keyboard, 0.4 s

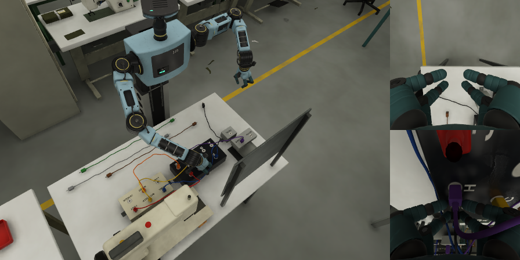R 128 1223 594, 38 88 29, -61 0 79, 20, tips 19 -19 109, 19 18 108, -19 14 130, -19 -13 130. L 357 1077 1085, 15 98 11, 61 -1 -79, 24, tips 19 20 109, 19 -20 109, -19 -21 131, -19 21 131. Base. Camera 1306, 5 83 56, 100 -6 0

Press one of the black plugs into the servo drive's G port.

R> f3 w1 L> x1
